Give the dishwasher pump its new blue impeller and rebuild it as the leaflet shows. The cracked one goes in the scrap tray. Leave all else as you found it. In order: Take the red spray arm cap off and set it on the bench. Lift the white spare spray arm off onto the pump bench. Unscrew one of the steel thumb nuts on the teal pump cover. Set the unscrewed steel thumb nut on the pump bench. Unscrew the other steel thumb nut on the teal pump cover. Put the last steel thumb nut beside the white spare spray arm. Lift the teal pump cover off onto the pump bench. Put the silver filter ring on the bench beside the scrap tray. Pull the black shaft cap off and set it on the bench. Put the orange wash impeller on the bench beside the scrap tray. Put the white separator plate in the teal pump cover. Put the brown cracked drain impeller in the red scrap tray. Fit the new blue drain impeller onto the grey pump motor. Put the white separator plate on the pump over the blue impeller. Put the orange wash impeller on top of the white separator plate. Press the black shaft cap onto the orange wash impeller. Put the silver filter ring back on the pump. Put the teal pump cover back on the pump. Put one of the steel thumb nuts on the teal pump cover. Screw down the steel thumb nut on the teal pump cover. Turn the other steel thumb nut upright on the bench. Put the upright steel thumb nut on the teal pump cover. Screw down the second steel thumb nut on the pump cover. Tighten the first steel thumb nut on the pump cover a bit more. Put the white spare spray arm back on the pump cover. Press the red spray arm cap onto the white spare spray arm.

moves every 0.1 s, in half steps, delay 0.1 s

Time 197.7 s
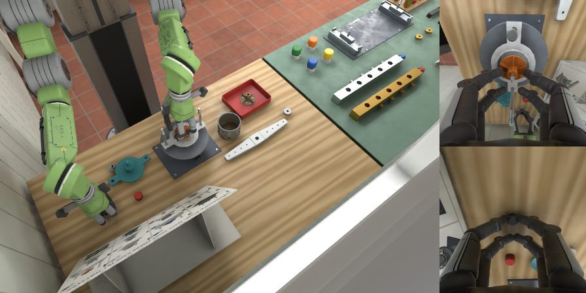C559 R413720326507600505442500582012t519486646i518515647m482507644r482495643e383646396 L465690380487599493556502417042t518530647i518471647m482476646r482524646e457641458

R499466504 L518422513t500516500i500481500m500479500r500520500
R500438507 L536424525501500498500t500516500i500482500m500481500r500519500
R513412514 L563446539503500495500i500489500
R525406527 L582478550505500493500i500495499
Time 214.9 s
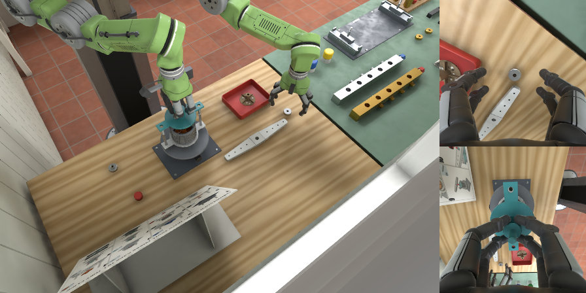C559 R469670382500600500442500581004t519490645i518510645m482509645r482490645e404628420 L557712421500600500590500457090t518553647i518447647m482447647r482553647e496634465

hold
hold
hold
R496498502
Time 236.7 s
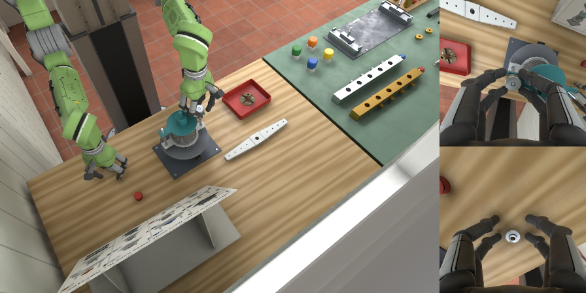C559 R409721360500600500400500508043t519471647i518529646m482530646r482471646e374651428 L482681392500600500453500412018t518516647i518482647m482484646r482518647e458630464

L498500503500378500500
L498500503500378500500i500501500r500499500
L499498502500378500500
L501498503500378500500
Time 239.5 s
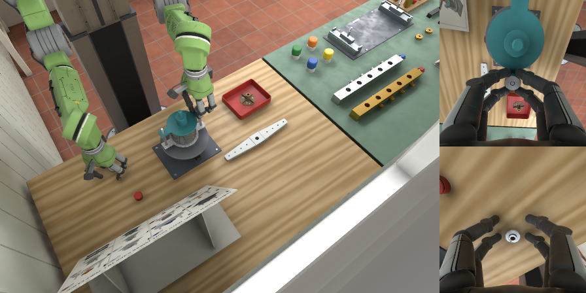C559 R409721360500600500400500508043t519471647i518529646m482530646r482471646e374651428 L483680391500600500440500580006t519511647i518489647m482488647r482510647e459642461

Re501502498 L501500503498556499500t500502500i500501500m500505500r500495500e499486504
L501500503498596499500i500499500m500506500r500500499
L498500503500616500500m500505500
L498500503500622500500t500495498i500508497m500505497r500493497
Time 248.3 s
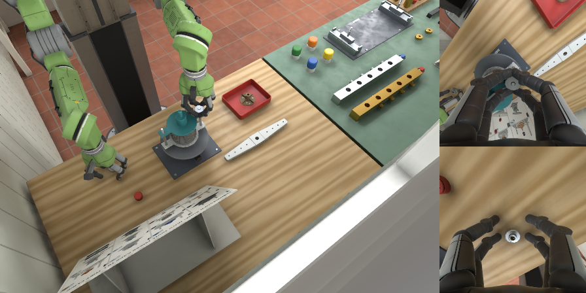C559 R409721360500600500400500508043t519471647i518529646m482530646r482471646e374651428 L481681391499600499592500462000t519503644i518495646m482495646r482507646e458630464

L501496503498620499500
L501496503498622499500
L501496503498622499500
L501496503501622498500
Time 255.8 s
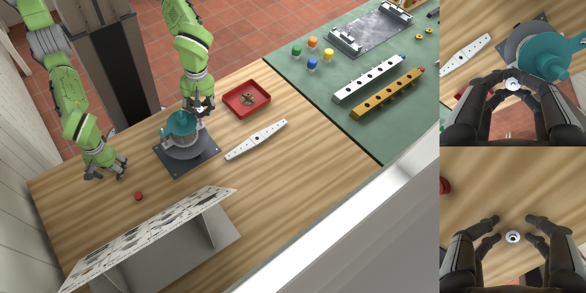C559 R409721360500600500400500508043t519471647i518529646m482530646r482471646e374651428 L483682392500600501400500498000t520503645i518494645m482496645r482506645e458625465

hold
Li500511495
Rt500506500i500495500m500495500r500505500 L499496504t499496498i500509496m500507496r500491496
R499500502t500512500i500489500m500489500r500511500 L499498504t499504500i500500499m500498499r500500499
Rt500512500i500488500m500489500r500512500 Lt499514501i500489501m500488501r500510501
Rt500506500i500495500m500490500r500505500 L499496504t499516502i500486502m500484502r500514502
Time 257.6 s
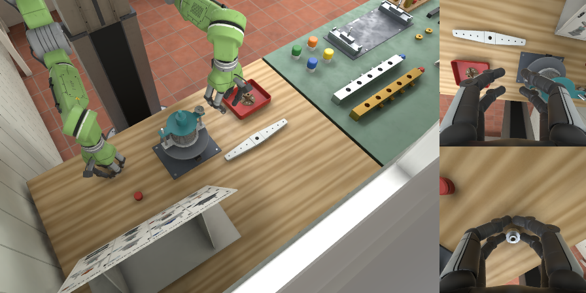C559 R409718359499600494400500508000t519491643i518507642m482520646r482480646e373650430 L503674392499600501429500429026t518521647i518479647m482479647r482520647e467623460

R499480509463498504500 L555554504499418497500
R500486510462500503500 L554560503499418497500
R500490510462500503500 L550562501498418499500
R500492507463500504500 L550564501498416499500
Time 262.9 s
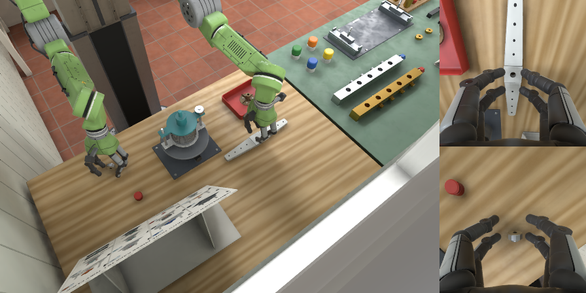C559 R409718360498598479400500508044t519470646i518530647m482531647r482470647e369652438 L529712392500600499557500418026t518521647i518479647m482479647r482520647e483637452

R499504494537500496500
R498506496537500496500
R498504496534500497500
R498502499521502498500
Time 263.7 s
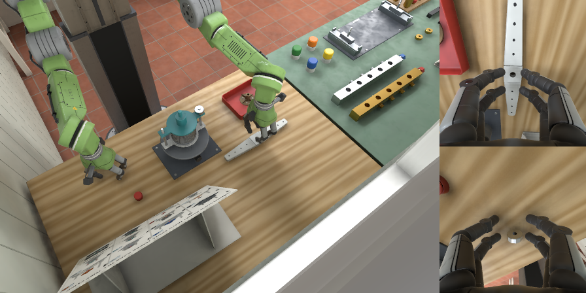C559 R409719360501600509400500508044t519470646i518530647m482531647r482470647e375649423 L529712392500600499557500418026t518521647i518479647m482479647r482520647e483637453

R496500502t500503500i500497500m500497500r500503500 L499498502
R493500500t500508500i500491500m500492500r500509500
Rt500512500i500487500m500488500r500512500
Rt500511500i500489500m500488500r500512500
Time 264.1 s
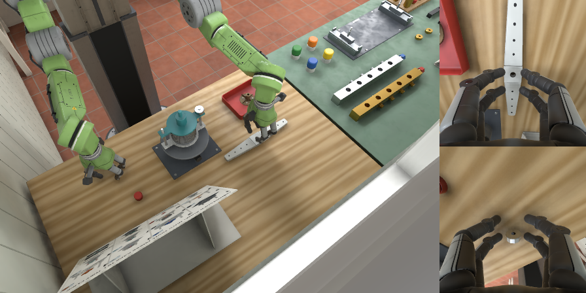C559 R408720359501600509400500508030t519477647i518523647m482524647r482477647e375649423 L529712392499600499557500418026t518521647i518479647m482479647r482520647e483637453

Rt500503499i500494498m500495498r500505498
Rt500505498i500491497m500491497r500510497
Rt500507497i500488495m500487495r500514495
hold
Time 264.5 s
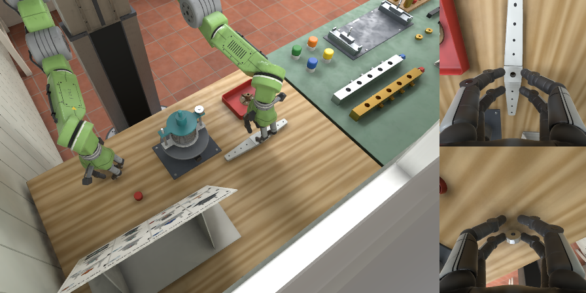C559 R408720359501600509400500508010t519485645i518512644m482520646r482481646e375649423 L529712392500600499557500418026t518521647i518479647m482479647r482520647e483637453

Ri500495498
Rt500501500
R499496502
R499492502497500501500
R499486504490500500500
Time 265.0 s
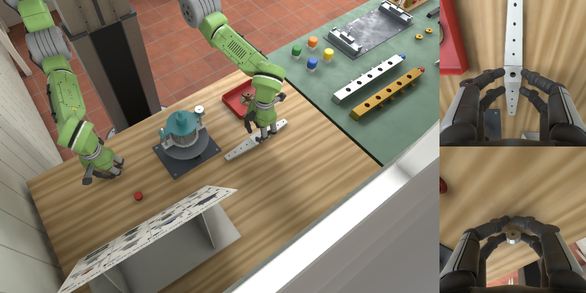C559 R408719359501600509400500508002t519489644i518507642m482520646r482481646e375649424 L529712392500600499557500418026t518521647i518479647m482479647r482520647e483637453

R500482507480500501500
R500482507472500502500
R500484507466500503500
R500486507462500503500
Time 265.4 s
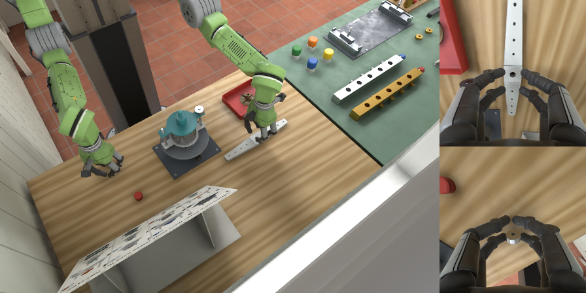C559 R408716360499600493400500508002t519489644i518507642m482520646r482481646e371650434 L529712392499600500557500418026t518521647i518479647m482479647r482520647e483637453

R499490509462500503500
R499494509462500503500
R499496509463500504500
R499496509463500504500
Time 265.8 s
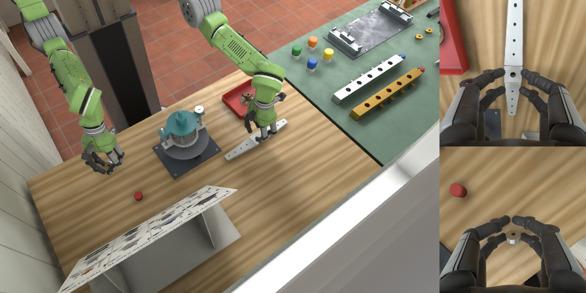C559 R408714360497594465400500508002t519489644i518507642m482520646r482481646e364653446 L529712392499600499557500418026t518521647i518479647m482479647r482520647e483637452

R500496510461500504500
R500498510461500504500
R499498512462500503500
R499500509462498503500
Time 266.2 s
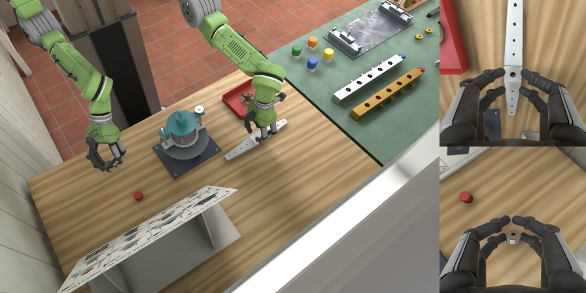C559 R409713361495580441400499508002t519489644i518507642m482520646r482481646e356654452 L529712392499600499557500418026t518521647i518479647m482479647r482520647e483637452

R499502509462498503500
R500502510462500503500
R500502510463500504500
R499504509463500504500
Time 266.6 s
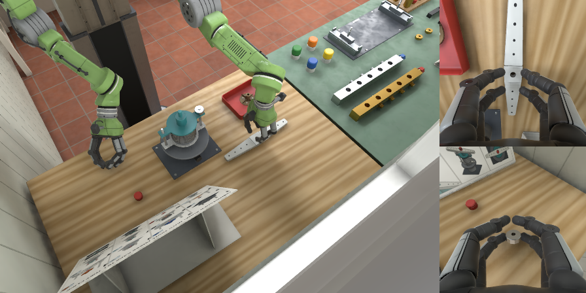C559 R409713363494561421400500508002t519489644i518507642m482520646r482481646e350656453 L529712392500600499557500418026t518521647i518479647m482479647r482520647e483637452

R499506509462500503500
R500508510462500503500
R500510510462500503500
R499510509464500502500
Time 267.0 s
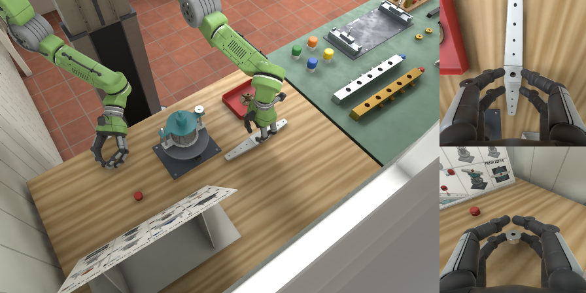C559 R409714364492537407400500508002t519489644i518507642m482520646r482481646e349659449 L529712392500600499557500418026t518521647i518479647m482479647r482520647e483637452

R500510507472500502500
R499508504479500502500
R501508503487500501500
R498508503494500501500
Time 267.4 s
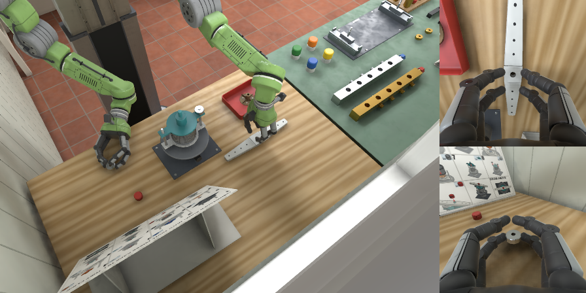C559 R409716365492518402400500508002t519489644i518507642m482520646r482481646e353662447 L529712392500600499557500418026t518521647i518479647m482479647r482520647e483637452

R498506503
R499504502
hold
hold
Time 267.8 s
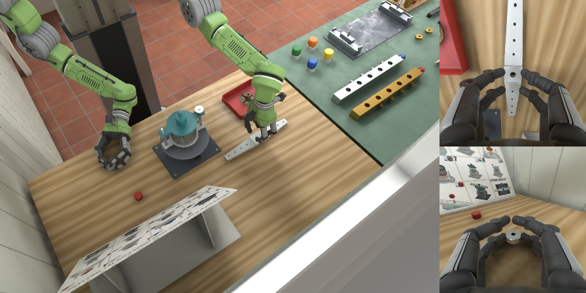C559 R409717365492517402400500508002t519489644i518507642m482520646r482481646e354662447 L529712392500600499557500418026t518521647i518479647m482479647r482520647e483637452

hold
R499500502t500498500i500502500m500489496r500510496
Rt500492502i500509503m500496499r500503499
R499500502t500486502i500517504m500504500r500494500
Rt500486503i500518504m500507501r500492501
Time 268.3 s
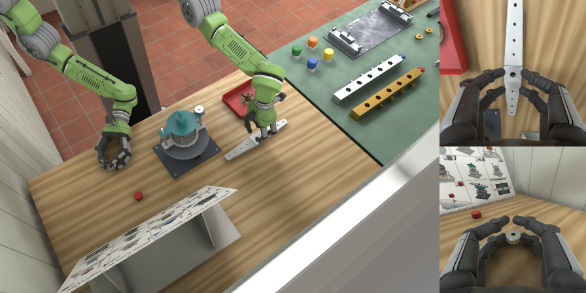C559 R409718365492517402400500508011t519484645i518512644m482520646r482480646e354662447 L529712392500600499557500418026t518521647i518479647m482479647r482520647e483637452

Rt500491501i500513502m500508500r500492500
R497498501503500499500m500505500r500495500
R497496498516500499500m500502500r500498500
R498492496529500496500
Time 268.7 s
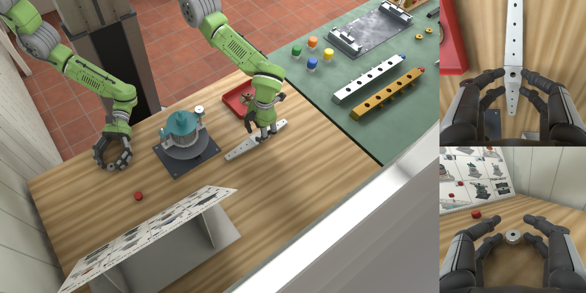C559 R409718365492519402400500508038t519473646i518527647m482528646r482472647e352662447 L529712392499600499557500418026t518521647i518479647m482479647r482520647e483637452

R499490494537500496500
R499490494537500496500
R499490494537500496500
R499492494537500496500
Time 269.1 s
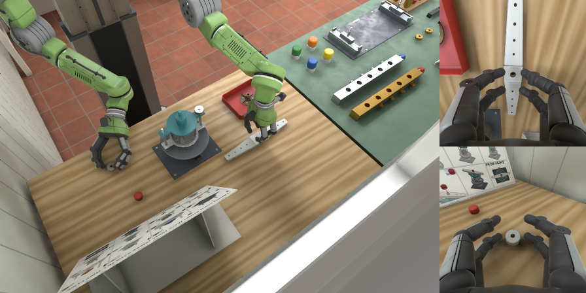C559 R409717363493541409400500508039t519473646i518527647m482528646r482472647e350659450 L529712392499600499557500418026t518521647i518479647m482479647r482520647e483637452

R499494494538500497500
R499494497538500497500
R498494499538500495500
R497496501538500495500
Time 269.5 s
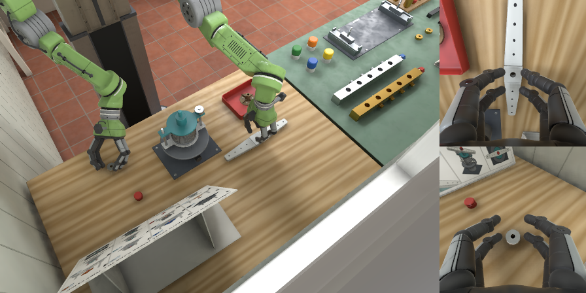C559 R409716363494567426400500508039t519473646i518527647m482528646r482472647e352655453 L529712392499600499557500418026t518521647i518479647m482479647r482520647e483637452

R497498501538500497500
R500500500538500497500
R501502498538500497500
R498504499538500497500
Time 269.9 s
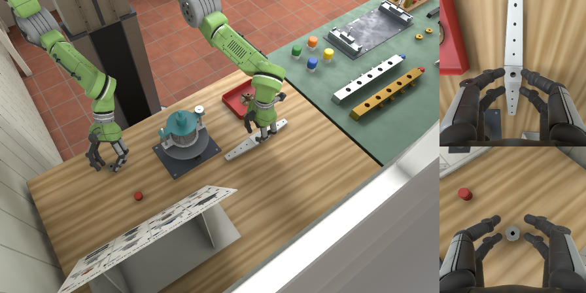C559 R409717363496585447400500508039t519473646i518527647m482528646r482472647e359654450 L529712392500600499557500418026t518521647i518479647m482479647r482520647e483637452

R498504499537500496500
R497504501539500496500
R499506502538500497500
R500506500538500497500
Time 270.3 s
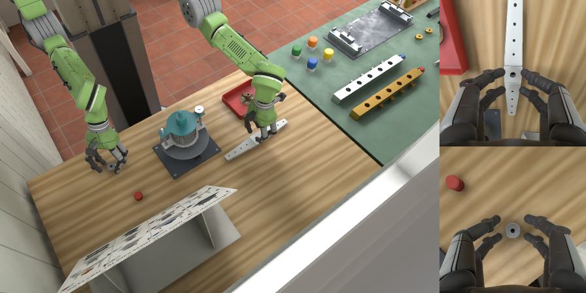C559 R409718363498596473400500508039t519473646i518527647m482528646r482472647e366652442 L529712392500600499557500418026t518521647i518479647m482479647r482520647e483637452

R498508499538500497500e534484441
R497508501536502498500e528482442 Le502494497
R499504502521502498500
R499504502508500498500
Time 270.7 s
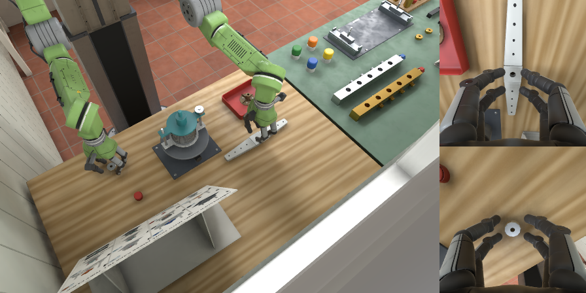C559 R409720364500600498400500508039t519473646i518527647m482528646r482472647e372650432 L529712392500600499557500418026t518521647i518479647m482479647r482520647e483637452

R498502503
hold
hold
hold
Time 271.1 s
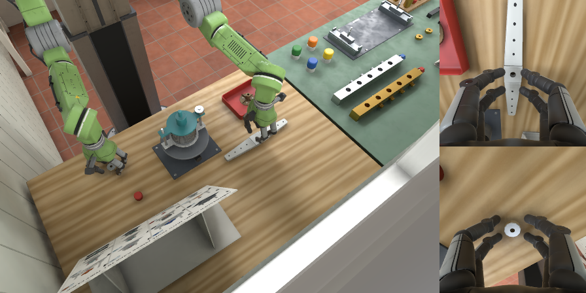C559 R409721364500600500400500508039t519473646i518527647m482528646r482472647e372650432 L529712392500600499557500418026t518521647i518479647m482479647r482520647e483637453

hold
hold
hold
hold
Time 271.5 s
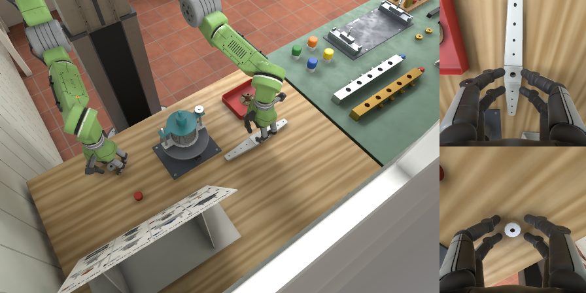C559 R409721364500600500400500508039t519473646i518527647m482528646r482472647e372650432 L529712392500600499557500418026t518521647i518479647m482479647r482520647e483637452

hold
R500500500t500504500i500495500m500495500r500505500
hold
Rt500504500i500495500m500495500r500505500
Rt500504500i500495500m500495500r500505500
Rt500504500i500495500m500495500r500505500
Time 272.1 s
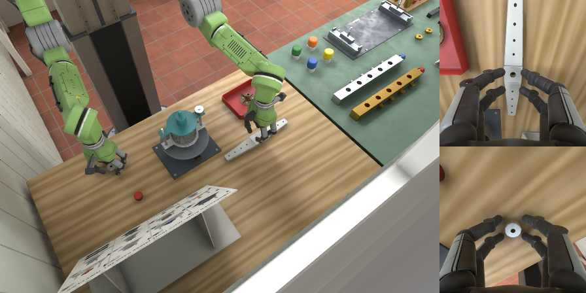C559 R409721364500600500400500508030t519477646i518522646m482523646r482477647e372650431 L529712392500600499557500418026t518521647i518479647m482479647r482520647e483637452

Rt500504500i500495500m500495500r500505500
Rt500504500i500495500m500495500r500505500
Rt500504500i500495500m500495500r500505500
Rt500504500i500495500m500495500r500505500
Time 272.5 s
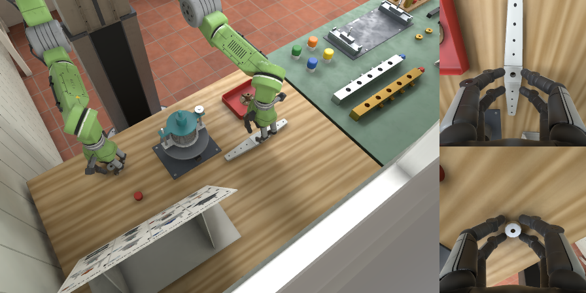C559 R409721364500600500400500508019t519482646i518517647m482517646r482482647e372650431 L529712392500600499557500418026t518521647i518479647m482479647r482520647e483637452

Rt500504500i500495500m500495500r500505500
Rt500504500i500495500m500495500r500505500
Rt500504500i500495500m500495500r500505500
Rt500504500i500495500m500495500r500505500
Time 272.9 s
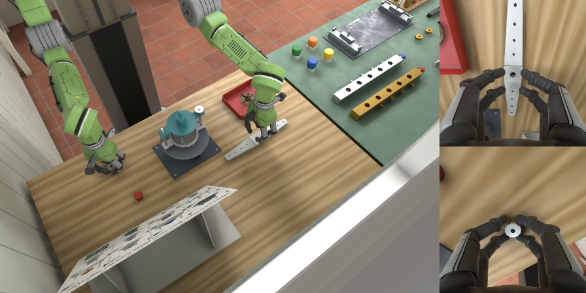C559 R409721364500600500400500508008t519487646i518511647m482512647r482487647e372650431 L529712392500600499557500418026t518521647i518479647m482479647r482520647e483637452

Rt500504500i500498500m500499500r500501500
Rt500501499i500496498m500496498r500504498
Rt500506497i500489495m500488495r500512495
Rt500511495i500482491m500481491r500519491
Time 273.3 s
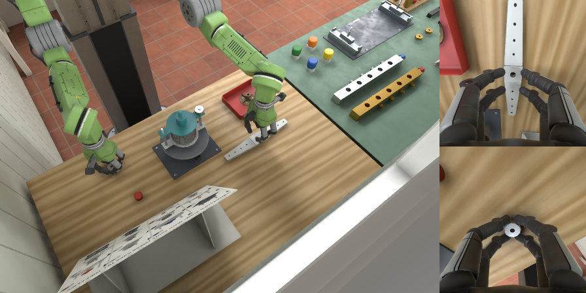C559 R409721364500600500400500508003t519489646i518508646m482510646r482489646e372650431 L529712392500600499557500418026t518521647i518479647m482479647r482520647e483637452

Rt500513494i500481490m500480490r500520490
R499498502
Ri500484492r500517492
hold
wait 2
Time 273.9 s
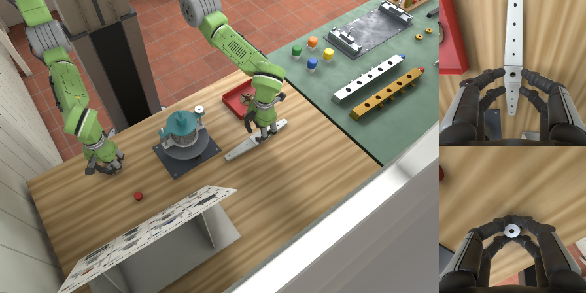C559 R409721364500600500400500508000t519493645i518505645m482505645r482493645e372650432 L529712392500600499557500418026t518521647i518479647m482479647r482520647e483637452

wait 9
R499482502
R499454502
R505428503500496500500
R514410505500488500500
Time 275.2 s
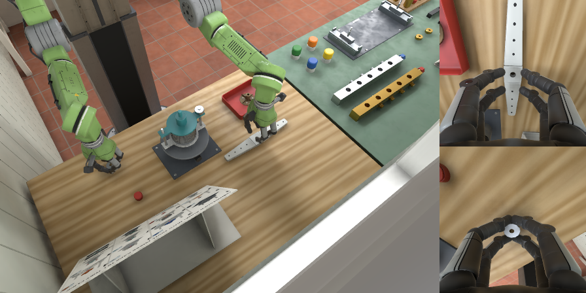C559 R409715364500600500400500508000t519493645i518505645m482505645r482493645e372647432 L529712392499600500557500418026t518521647i518479647m482479647r482520647e483637452

R529404508500478500500
R544406511502466501500
R557416513502456501500
R567420512502450501500
